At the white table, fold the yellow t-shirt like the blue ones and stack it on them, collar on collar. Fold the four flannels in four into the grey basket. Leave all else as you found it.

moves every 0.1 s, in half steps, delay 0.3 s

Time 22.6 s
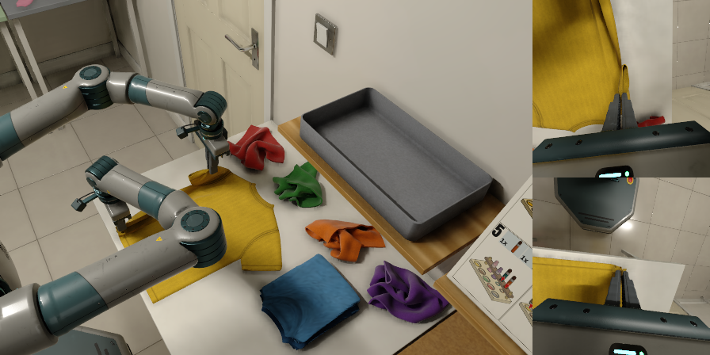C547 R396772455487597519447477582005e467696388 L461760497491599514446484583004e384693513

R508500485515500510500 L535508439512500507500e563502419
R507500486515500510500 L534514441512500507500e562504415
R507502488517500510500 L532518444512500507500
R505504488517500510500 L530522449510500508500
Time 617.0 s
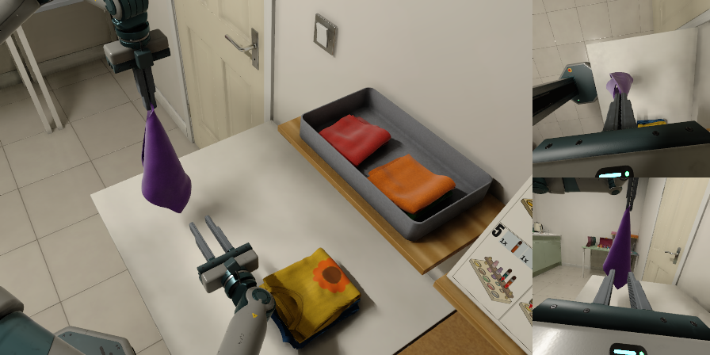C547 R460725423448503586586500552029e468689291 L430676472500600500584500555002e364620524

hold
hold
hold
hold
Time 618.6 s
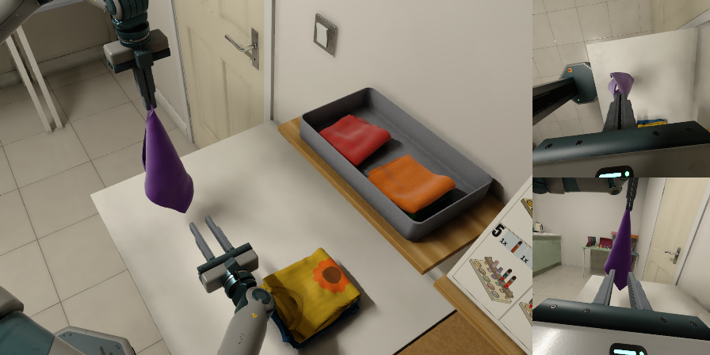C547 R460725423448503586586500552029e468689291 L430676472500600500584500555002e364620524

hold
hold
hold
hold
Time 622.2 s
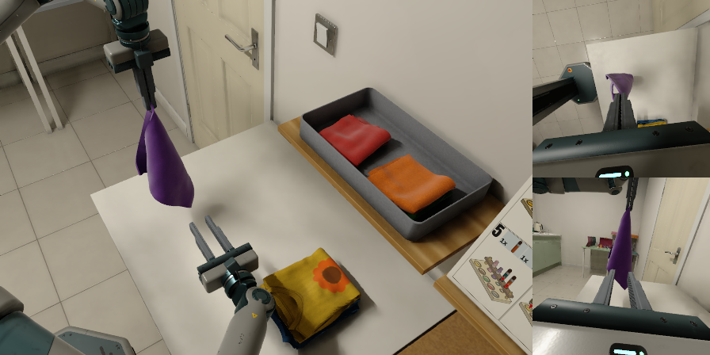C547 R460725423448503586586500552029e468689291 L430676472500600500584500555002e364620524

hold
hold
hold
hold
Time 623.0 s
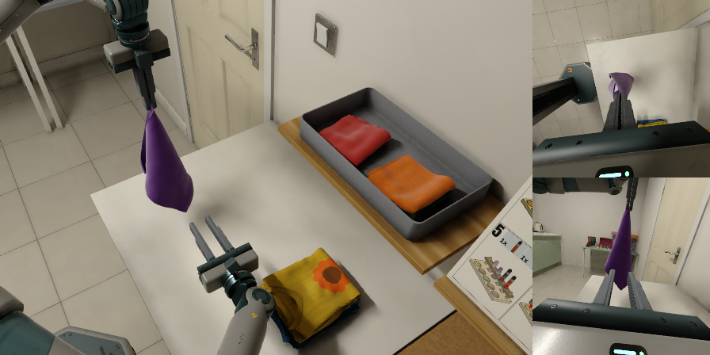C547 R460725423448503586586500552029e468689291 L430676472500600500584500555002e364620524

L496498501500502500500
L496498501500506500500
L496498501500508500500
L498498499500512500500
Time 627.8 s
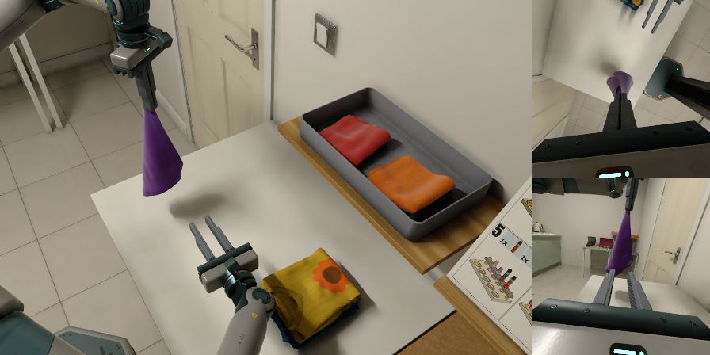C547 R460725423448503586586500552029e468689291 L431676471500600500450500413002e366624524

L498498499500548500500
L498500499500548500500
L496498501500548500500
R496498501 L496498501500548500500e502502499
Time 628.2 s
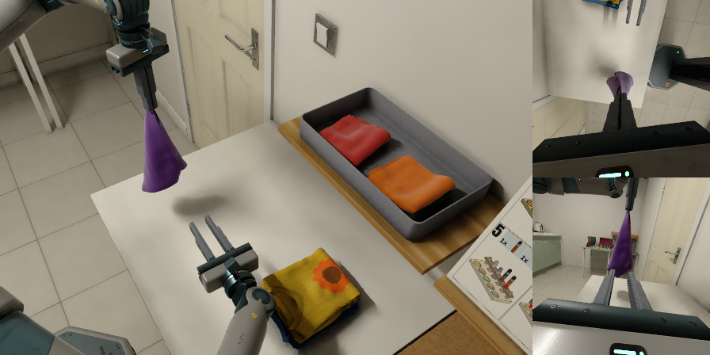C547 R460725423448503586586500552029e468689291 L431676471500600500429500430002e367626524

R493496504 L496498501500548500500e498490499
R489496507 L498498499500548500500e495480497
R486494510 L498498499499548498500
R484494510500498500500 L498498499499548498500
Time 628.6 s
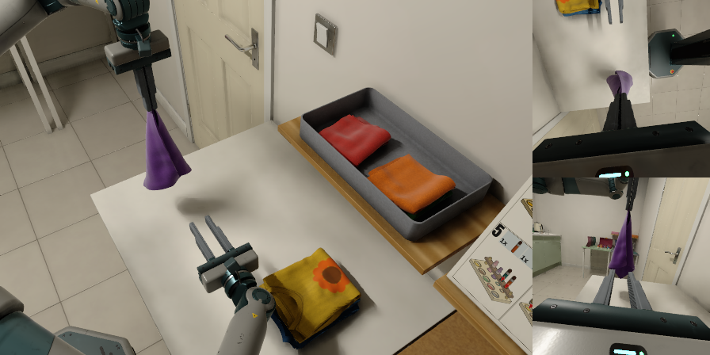C547 R460724423448503586586500552029e468689291 L431676471500600500412500452002e367626524

R485494512 L496498501500548500500
R483494513 L496498501500548500500
R481494515500498500500 L498498501500548500500
R479492516 L498498499500548500500e506506498
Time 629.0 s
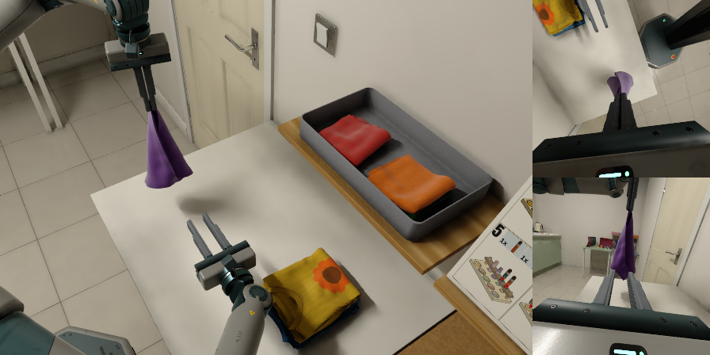C547 R458724425448503585585500552029e469690292 L431676471500600500403500475002e366625524

R477492516 L498498499500548500500
R476492517500498500500 L496498499500548500500
R476492517 L496498499500548500500e498496501
R476492519500498500500 L496498501500548500500e497482497
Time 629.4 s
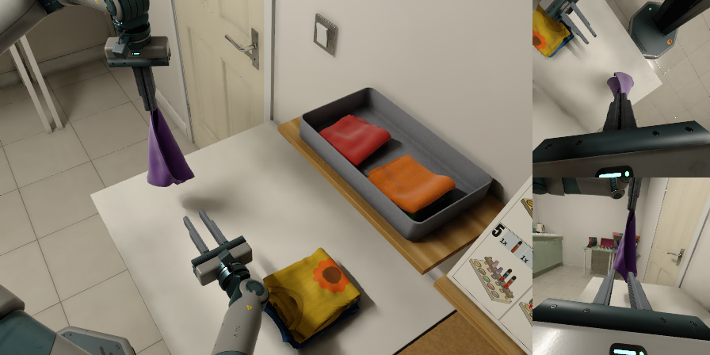C547 R455723428447503585585500553029e469690293 L431676471500600500400500506002e367626524

R474492519 L498498501500546500500
R474492519500498500500 L498498499500548500500
R474492519 L498500499500548500500
R475490521500498500500 L498500499500548500500
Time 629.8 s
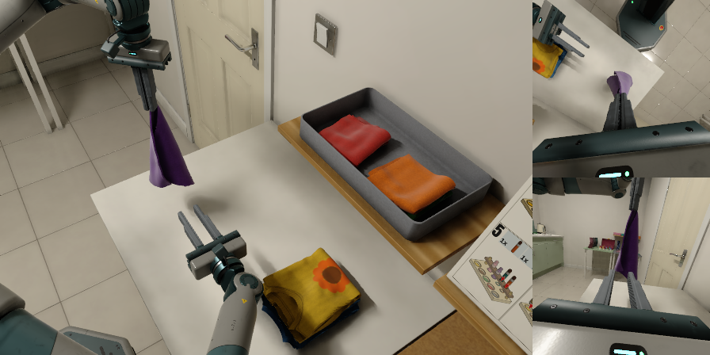C547 R451722430446503584584500554029e470691295 L431676471500600500404500529002e366624524

R475490521500496500500 L498500501500546500500
R474490519 L496498501500542500500
R476492519 L496496501500540500500
R476494517499498498500 L496496499500536500500e502502499
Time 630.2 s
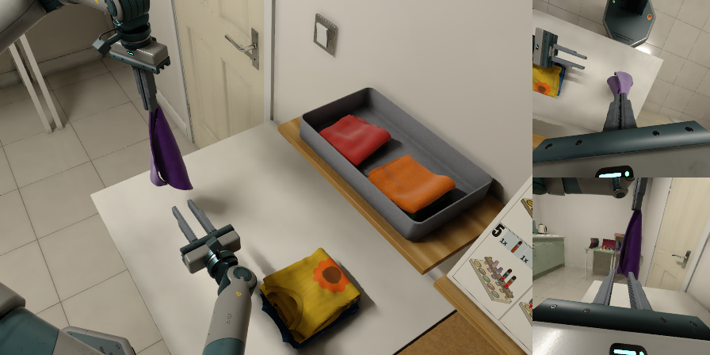C547 R448721434445503584584500555029e470692298 L431676470500600500416500554002e367626524

R476494517 L498498499500534500500
R477494516 L498498499500530500500
R479492516500498500500 L498498499500526500500e502500499
R481492515 L498498501500522500500e499492498
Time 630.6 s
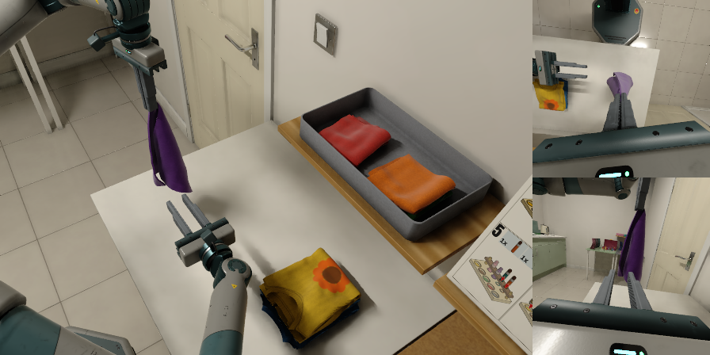C547 R444720437444503583583500556029e471692300 L431676471500600500430500571002e367626524

R483494513 L498498501499520498500e494484500
R482494511 L496498501499516498500
R484494510500498500500 L496498499499512498500
R486494510 L496500499500510500500
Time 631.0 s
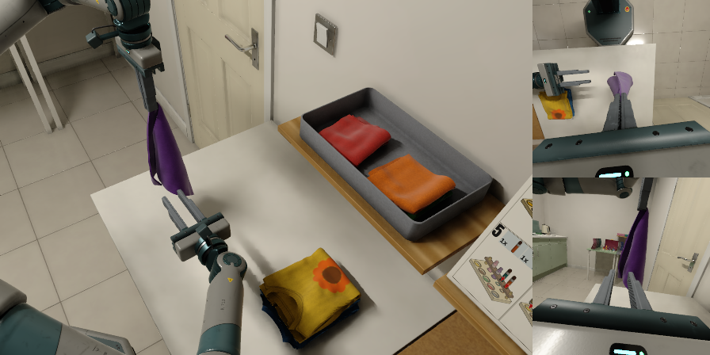C547 R441719439443503582582500557029e471693302 L431676471500600500440500580002e367625523

R489496507
hold
L498498499
hold
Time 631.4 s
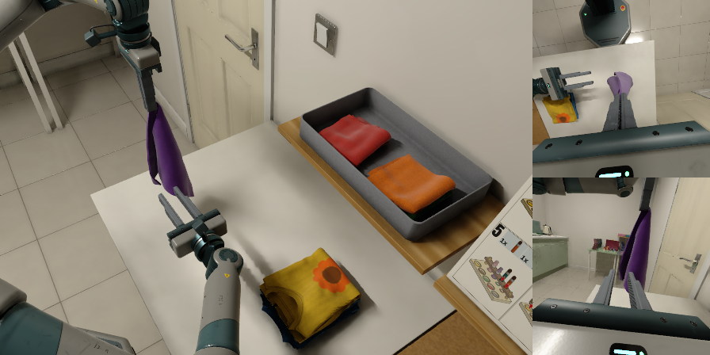C547 R439719441443503582582500558029e472693304 L431676471500600500445500584002e367624524

hold
hold
hold
hold
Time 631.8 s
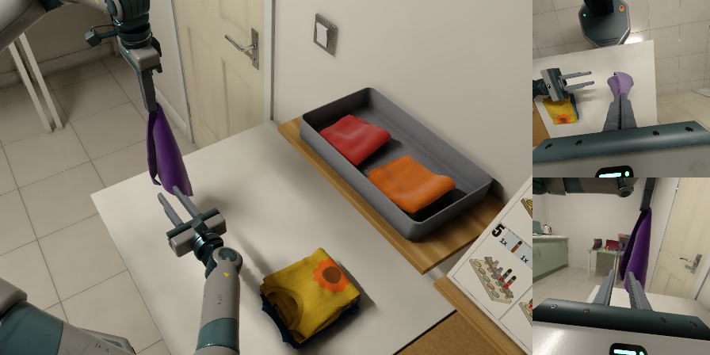C547 R439718441443503582582500558029e472693304 L431676470500600500446500584002e367624524

hold
hold
hold
hold
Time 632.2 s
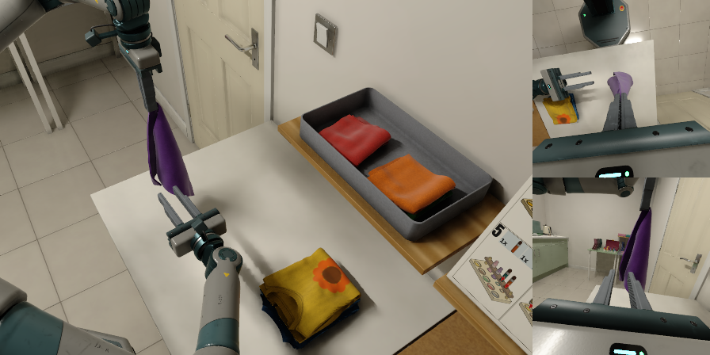C547 R439718441443503582582500557029e472693304 L431676470500600500446500584002e367624523

hold
hold
hold
hold
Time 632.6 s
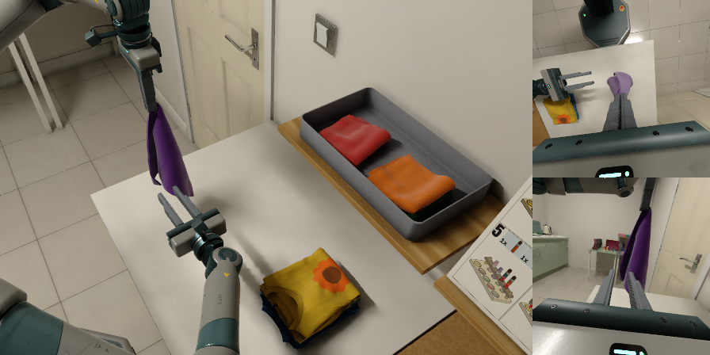C547 R439718441443503582582500557029e472693304 L431676470500600500446500584002e367624523

hold
hold
hold
hold
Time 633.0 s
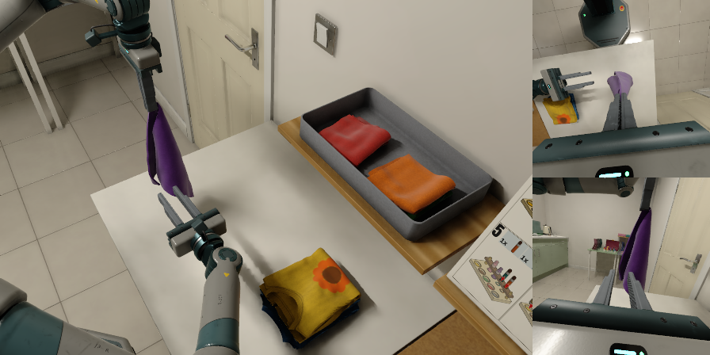C547 R439718441443503582582500557029e472693304 L431676470500600500446500584002e367624523

hold
hold
hold
hold
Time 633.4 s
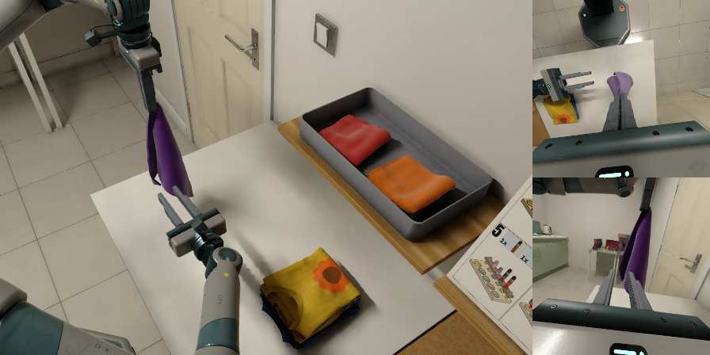C547 R439718441443503582582500557029e472693304 L431676470500600500446500584002e367624523

hold
hold
hold
hold
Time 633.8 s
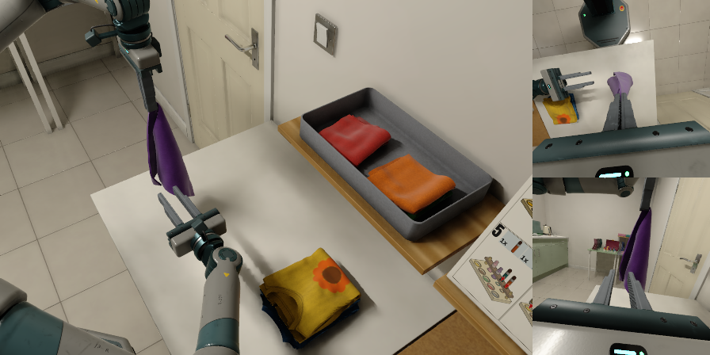C547 R439718441443503582582500557029e472693304 L431676470500600500446500584002e367624523

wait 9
R493502504
R489506507
R483510513
R481512515e503508520
R478514518 Le499494498
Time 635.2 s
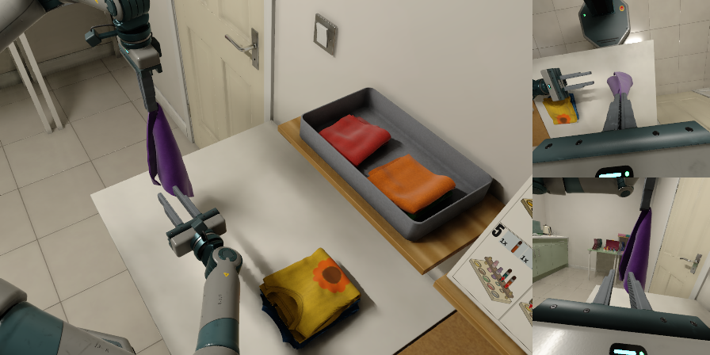C547 R438719441443503582582500558029e472693305 L431676470500600500446500584002e367624523

R477516521
R475516523
R476516525
R476514527
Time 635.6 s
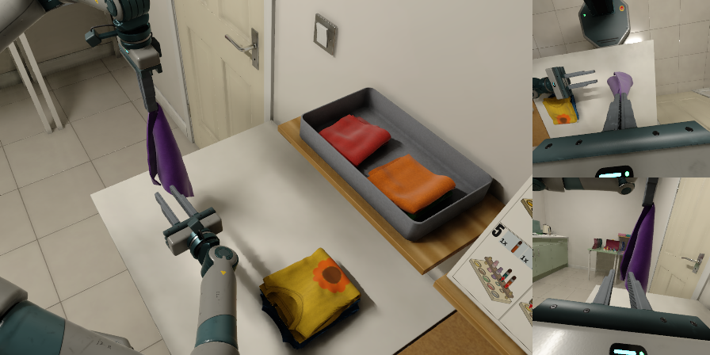C547 R435722445442503582582500558029e472695308 L431676470500600500446500584002e366624523

R479514529
R479512529
R479510529
R480508526
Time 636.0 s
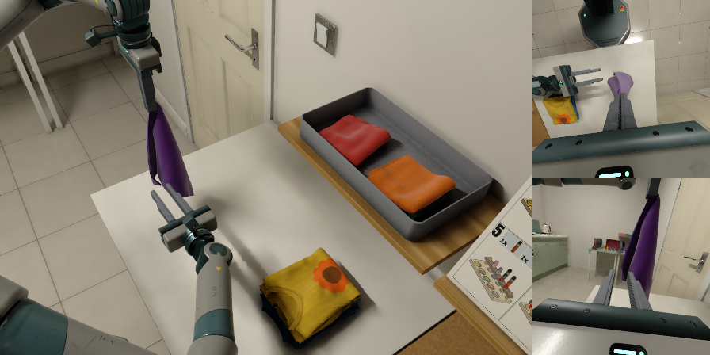C547 R432724449442503582582500558029e471698312 L431676470500600500446500584002e366623523

R482506526
R485504523
R489504520
hold
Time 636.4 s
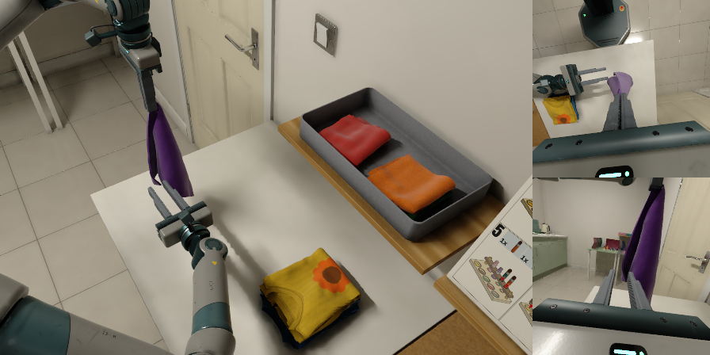C547 R429726453442503582582500558029e471701316 L431676471500600500446500584002e366623523

R495500505
hold
hold
hold
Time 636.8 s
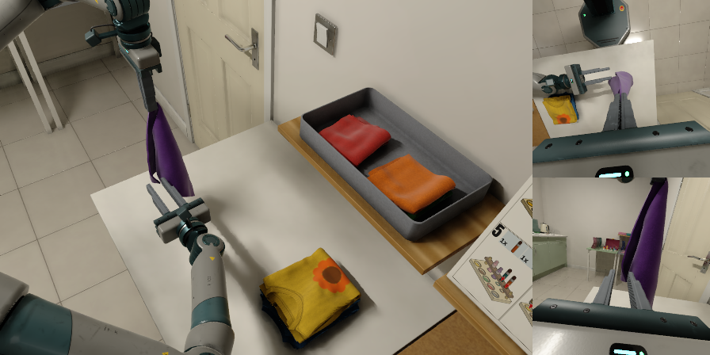C547 R428727456443503582582500558029e471702319 L431676471500600500446500584002e366623523

hold
hold
hold
hold
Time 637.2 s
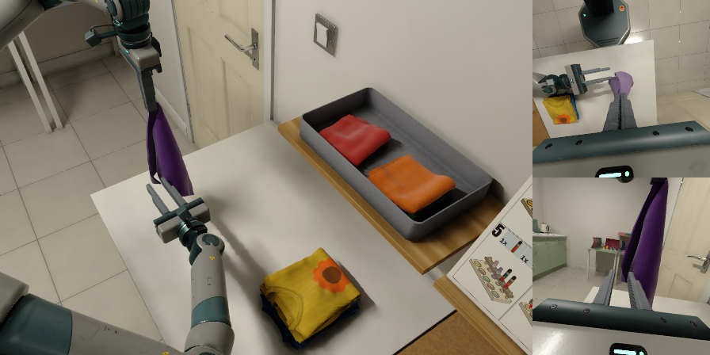C547 R428727456443503582582500558029e471702319 L431676471500600500446500584002e366623523

R495498505
R492498510498500501500
R488498518
R487498520
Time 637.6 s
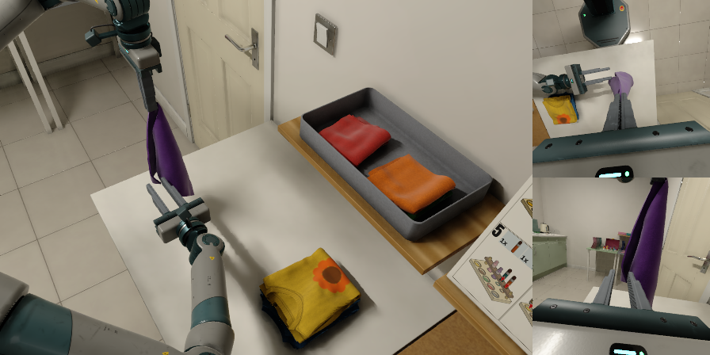C547 R428727456443503582582500557029e471702319 L431676471500600500446500584002e366623523

R483498523
R483496523
R485496521
R488498518
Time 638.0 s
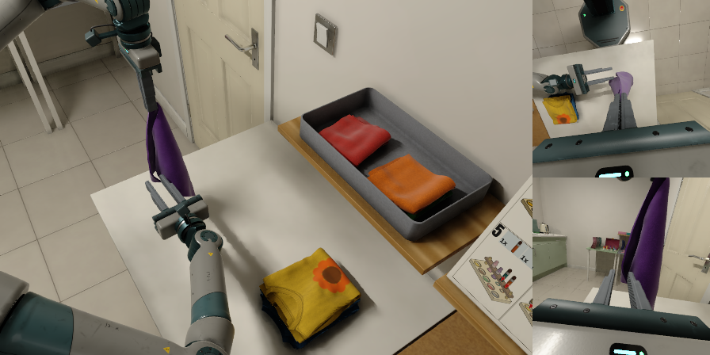C547 R426727460443504582582501558029e471702322 L431676471500600500446500584002e366623523

hold
hold
R498498501
hold
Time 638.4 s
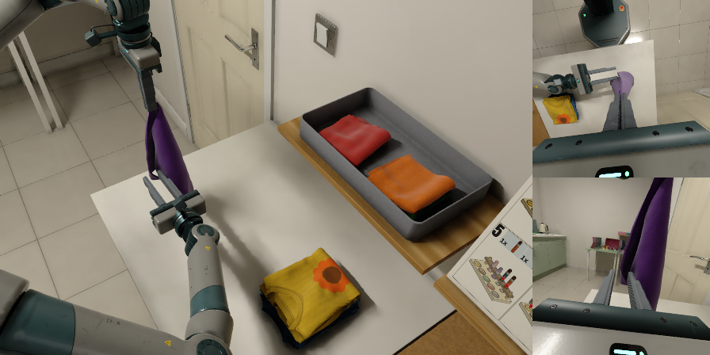C547 R424726463442504582582501558029e471703325 L431676471500600500446500584002e366623523

hold
hold
hold
hold
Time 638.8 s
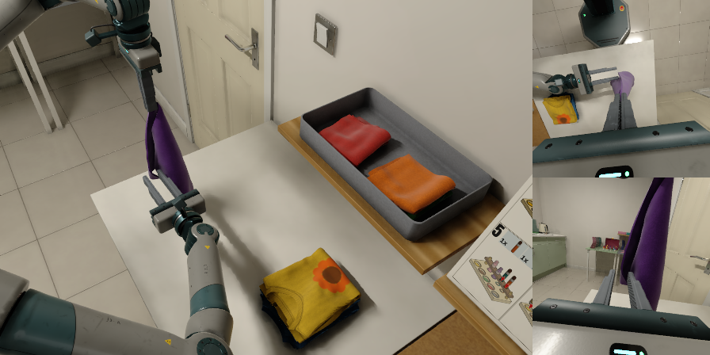C547 R424726463443504582582501557029e471703326 L431676471500600500446500584002e366623523

hold
hold
hold
hold
hold
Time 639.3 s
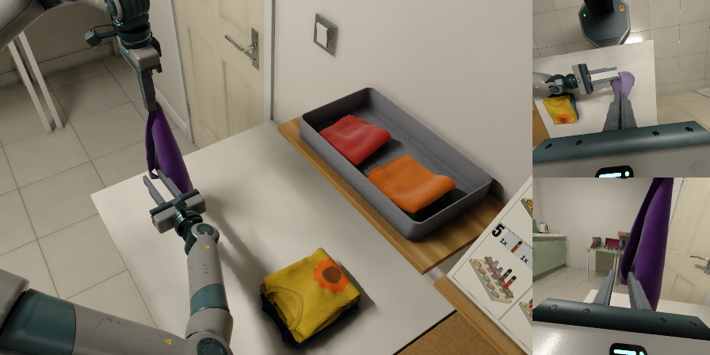C547 R424726463443504582582501558029e471703326 L431676471500600500446500584002e366623523

R495496503
R494494508
R489492513501502498500
R488492518
R484494519
R484496519500500500500
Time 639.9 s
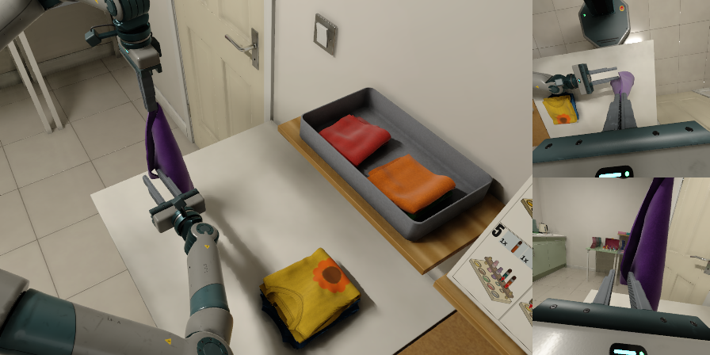C547 R424726464443504582582501557029e471703327 L431676471500600500446500584002e366623523

R486498516
R489498513
R492498508
hold
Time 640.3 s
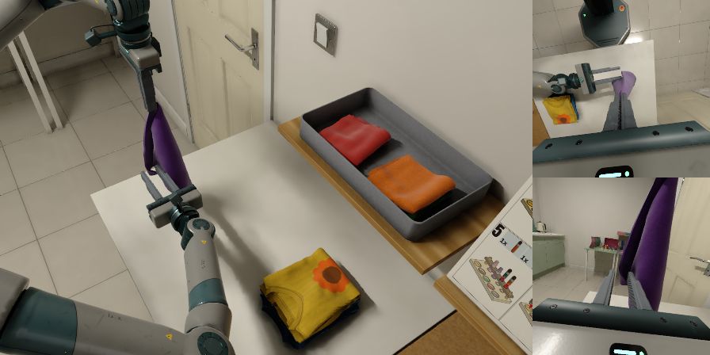C547 R422725467443504582582500557029e471704330 L431676471500600500446500584002e366623523

hold
hold
R499494498500500500504
R501488498
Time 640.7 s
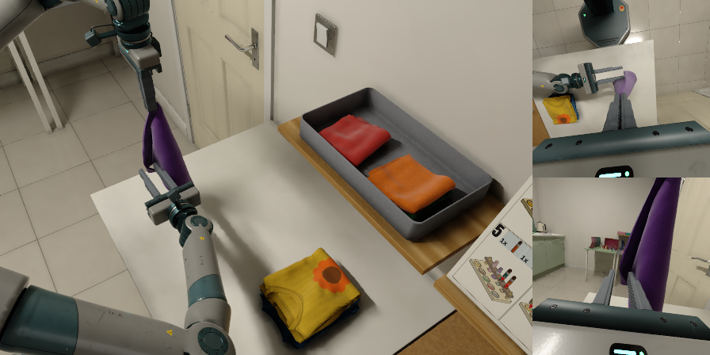C547 R421725468443504582582500557029e471704331 L431676471500600500446500584002e366623523

R501486498
R501484498e507486504
R501484498e507486504
R503484497e507488502
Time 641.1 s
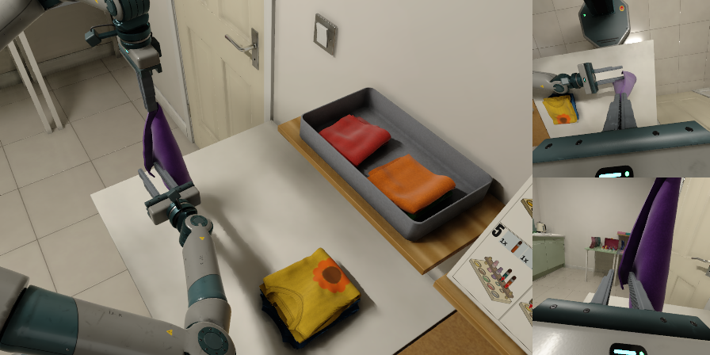C547 R421724468443504582582500557033e471703331 L431676471500600500446500584002e366623523

Re502494501
hold
hold
hold
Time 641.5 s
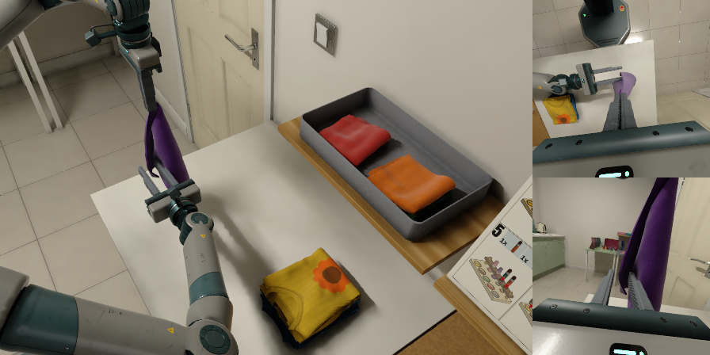C547 R422722468443504582582500557033e473701330 L431676471500600500446500584002e366623523

hold
hold
hold
hold
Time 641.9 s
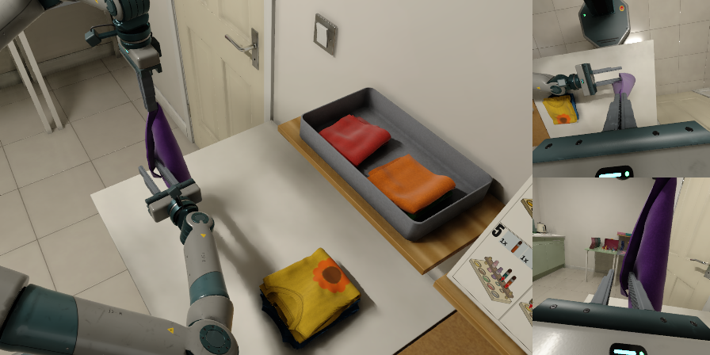C547 R422722468443504582582500557033e472701330 L431676471500600500446500584002e366623523

hold
hold
hold
hold
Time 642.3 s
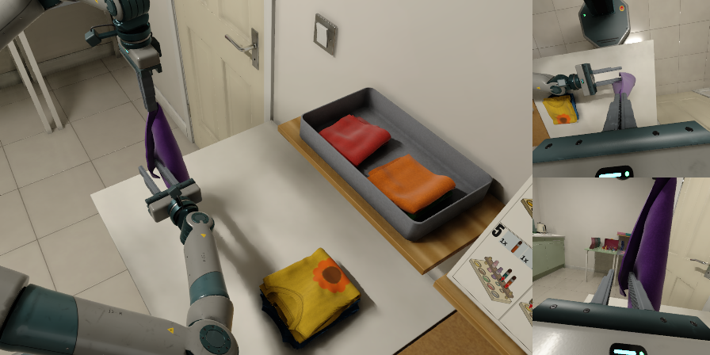C547 R422722468443504582582500557033e472701330 L431676471500600500446500584002e366623523

hold
hold
hold
hold
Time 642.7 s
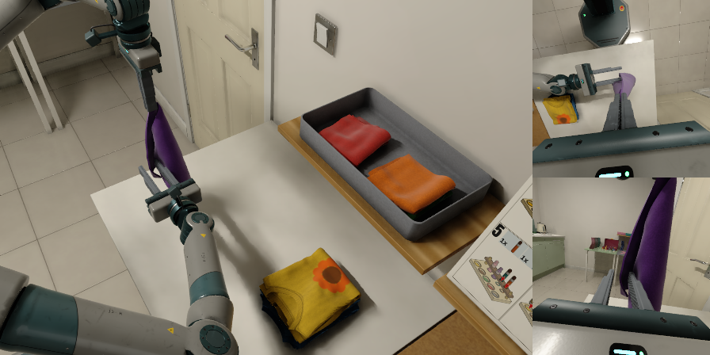C547 R422722468443504582582500557033e472701330 L431676471500600500446500584002e366623523

R498502501
R496506501
R497512503
R495514503
R495516503501500502500
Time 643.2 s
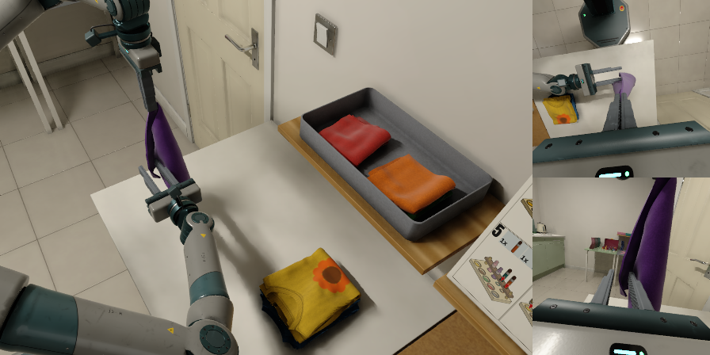C547 R422722468443504582582500557033e472701331 L431676471500600500446500584002e366623523

R495516503
R495516503
R497512503
R496508501
